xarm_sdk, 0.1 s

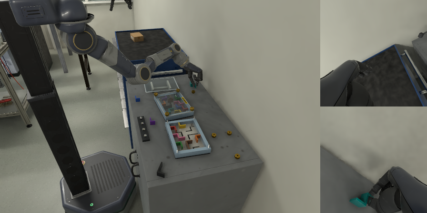R 671 -134 26, 0 -28 -96, 91 -41 12, 0, tips 15 38 124, 16 53 126, 6 43 73, -10 40 65, -21 39 58. L 398 311 383, 0 0 -100, -100 0 0, 96, tips 15 12 123, 21 -106 124, 4 -106 125, -13 -107 122, -28 -104 102. Base. Camera 17 -979 643, 36 72 -60, 90 -44 0
right.set_servo_cartesian([670.8, -134.5, 25.6, 173.1, 14.5, 64.0])
right.set_gripper_position(0)
right.move_thumb(15.0, 37.5, 124.4)
right.move_index(16.3, 53.2, 125.8)
right.move_middle(6.4, 43.5, 72.7)
right.move_ring(-9.8, 40.3, 64.7)
right.move_little(-21.1, 39.3, 58.5)
left.set_servo_cartesian([398.2, 311.5, 382.6, 179.8, 0.0, -90.0])
left.set_gripper_position(850)
left.move_thumb(15.0, 12.0, 123.1)
left.move_index(21.1, -105.7, 124.2)
left.move_middle(4.0, -106.2, 125.3)
left.move_ring(-12.5, -106.9, 121.5)
left.move_little(-28.2, -104.4, 102.2)
base.move(0.0, 0.0, 0.0)

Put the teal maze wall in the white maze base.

right.move_thumb(16.0, 47.3, 121.7)
right.move_index(17.2, 45.5, 123.4)
right.move_middle(6.4, 43.5, 69.7)
right.move_ring(-9.8, 40.3, 61.7)
right.move_little(-20.1, 39.3, 55.5)
left.set_servo_cartesian([398.2, 311.6, 382.6, 179.9, 0.0, -90.0])
base.move(-0.1, 0.1, 0.0)
